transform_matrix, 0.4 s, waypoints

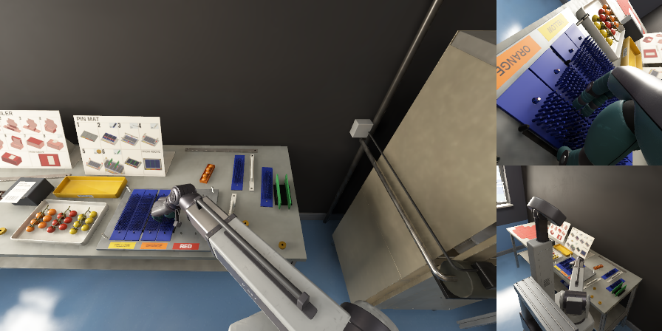R 479 518 49, 17 2 -99, 1 100 2, 48, tips 14 13 122, 23 77 123, 6 77 123, -8 29 64, -18 31 56. Base. Head 1 46. Camera 34 175 832, 70 2 -72, 3 -100 0
matrix: -0.986 0.007 0.169 0.479 0.010 1.000 0.016 0.518 -0.168 0.018 -0.986 0.049; gripper: 0.048; thumb: 0.014 0.013 0.122; index: 0.023 0.077 0.123; middle: 0.006 0.077 0.123; ring: -0.008 0.029 0.064; little: -0.018 0.031 0.056
base: 0.000 0.000 0.000
head: 0.025 0.800

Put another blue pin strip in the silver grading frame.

matrix: -0.986 0.007 0.168 0.486 0.010 1.000 0.016 0.513 -0.168 0.017 -0.986 0.092; gripper: 0.061; thumb: 0.015 0.010 0.122; index: 0.023 0.084 0.123; middle: 0.006 0.087 0.123; ring: -0.009 0.030 0.070; little: -0.018 0.032 0.068
head: 0.027 0.800
